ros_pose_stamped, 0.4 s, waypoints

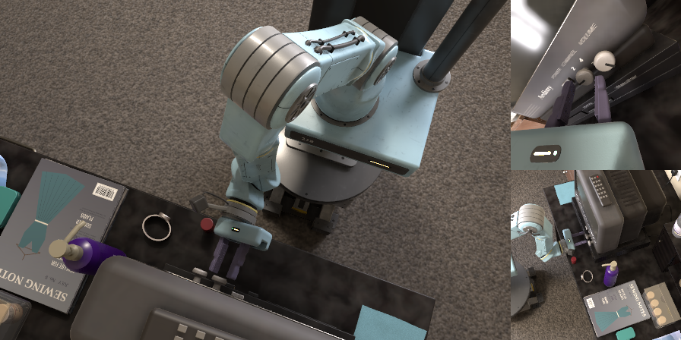R 547 -122 97, 100 -2 0, -2 -84 -55, 32. Camera 579 -29 874, -28 -11 -95, -34 94 -1
pose: {position: {x: 0.5466, y: -0.1217, z: 0.0971}, orientation: {x: -0.676, y: 0.208, z: -0.680, w: 0.194}}
gripper: {position: 0.0320}

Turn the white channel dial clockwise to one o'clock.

pose: {position: {x: 0.5615, y: -0.1201, z: 0.0972}, orientation: {x: -0.676, y: 0.210, z: -0.680, w: 0.193}}
gripper: {position: 0.0230}
